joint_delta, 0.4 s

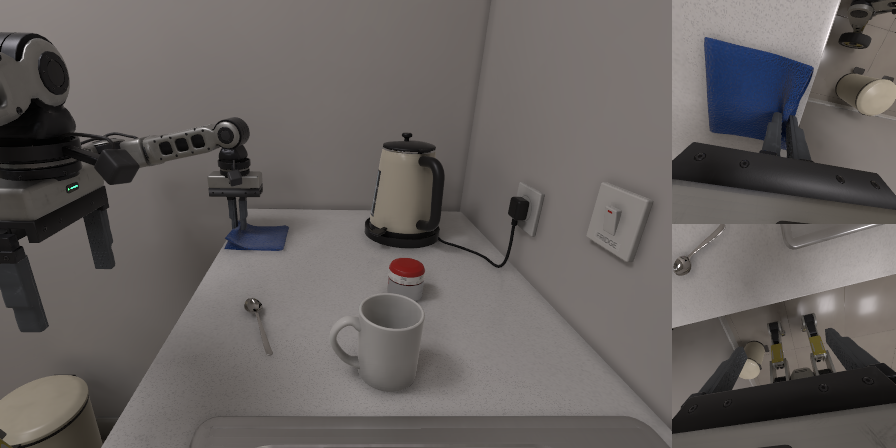R joints 112 14 -81 100 -66 99 -90, 341 9 1061, 0 0 -100, 0 -100 0, 110. L joints 70 78 -56 90 85 -104 -81, 407 484 943, 0 0 -100, -100 0 0, 9. Torso joints 347. Camera 607 -348 1275, 3 93 -37, 100 -2 2

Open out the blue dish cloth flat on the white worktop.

L518487510487495473497500
